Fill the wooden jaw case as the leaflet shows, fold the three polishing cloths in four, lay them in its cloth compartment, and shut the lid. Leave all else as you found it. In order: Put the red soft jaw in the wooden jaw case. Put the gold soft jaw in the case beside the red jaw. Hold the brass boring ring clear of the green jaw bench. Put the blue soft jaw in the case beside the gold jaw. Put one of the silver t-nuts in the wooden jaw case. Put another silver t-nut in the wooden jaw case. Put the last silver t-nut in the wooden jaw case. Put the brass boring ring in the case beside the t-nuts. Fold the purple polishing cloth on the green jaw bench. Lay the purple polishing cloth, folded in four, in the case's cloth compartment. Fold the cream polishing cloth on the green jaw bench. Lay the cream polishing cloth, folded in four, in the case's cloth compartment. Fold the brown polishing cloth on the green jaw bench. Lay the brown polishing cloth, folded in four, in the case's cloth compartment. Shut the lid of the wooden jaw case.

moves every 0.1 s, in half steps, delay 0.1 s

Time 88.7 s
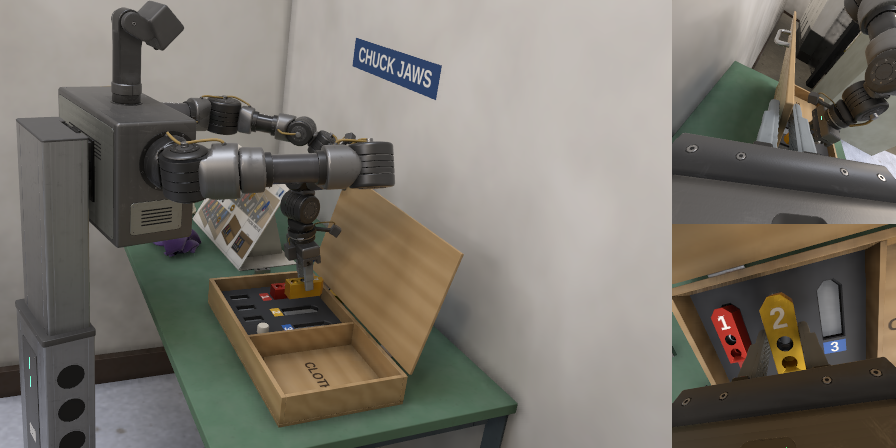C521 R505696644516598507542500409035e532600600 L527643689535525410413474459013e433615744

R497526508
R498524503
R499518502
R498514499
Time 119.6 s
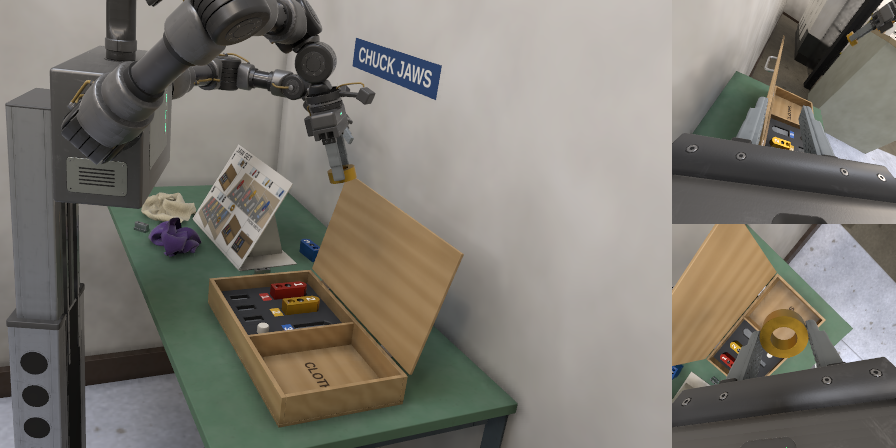C521 R516598569534594494482500402053e464521521 L520614707535525410413474459040e427590776

hold
hold
L498502504502498502516
L498508506506496504500
L499514512512490507500
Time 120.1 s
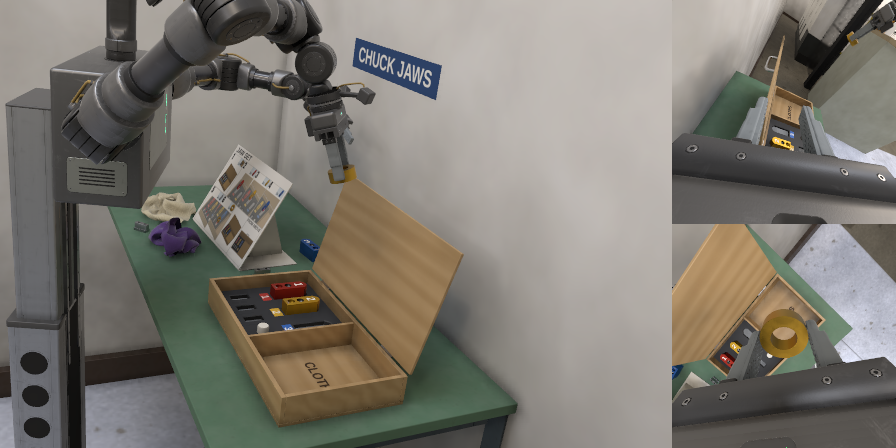C521 R516598569534594494482500402053e464521521 L520614707535526410413474458040e427590776

L499522518517486509500
L499526524523482513500
L496532528525480516500
L496534530527478518500
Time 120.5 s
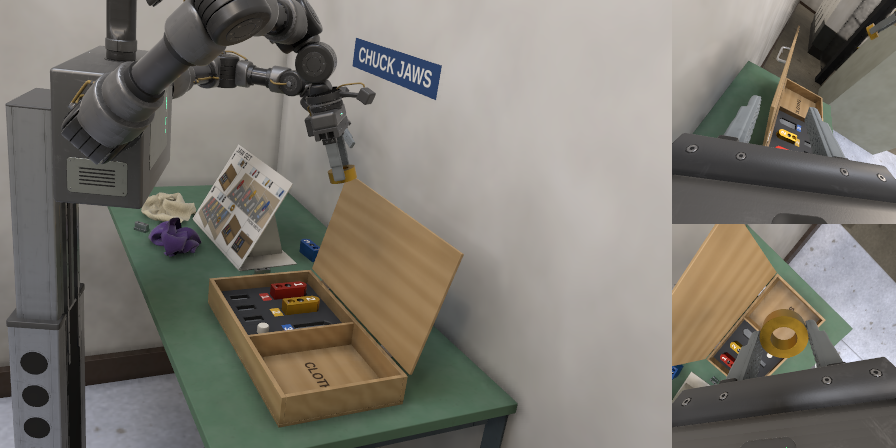C521 R517598569534594494482500402053e464521521 L520618710540536416418473449056e425588777

L496538532529478518500
L496534532529478518500
L496534532529478518500
L496534534529478518500
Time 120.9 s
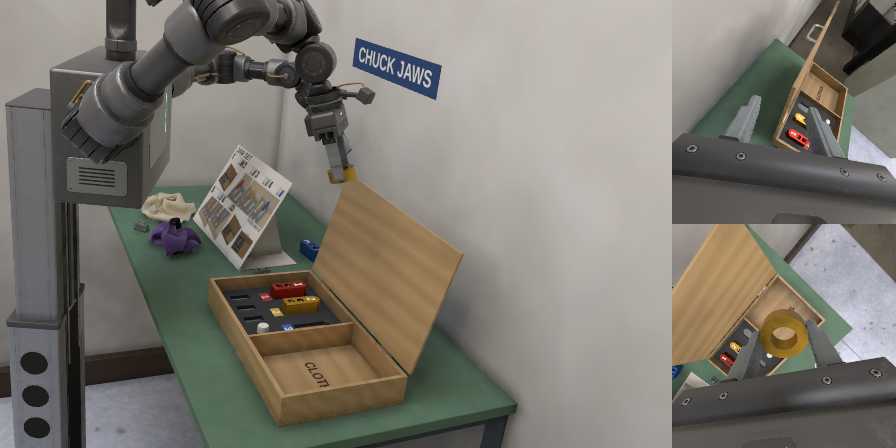C521 R516598569534594494482500402053e464521521 L520624716546555430429475434056e424585777

L496534534529478518500
L494534534529478518500
L494534534529478518500
L494534534529478518500
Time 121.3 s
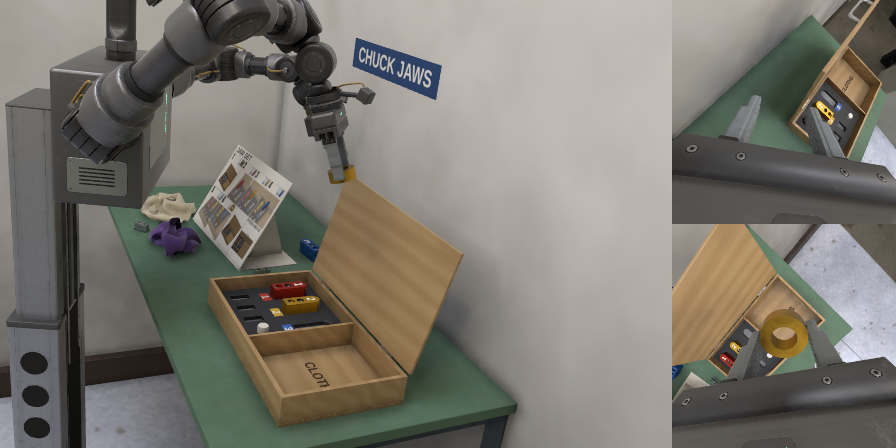C521 R516598569534594494482500402053e464521521 L519631722547571448442481421056e426583777

L494532534527478518500
L492532534527476518500
L492530532527476516500
L492530530523474515500
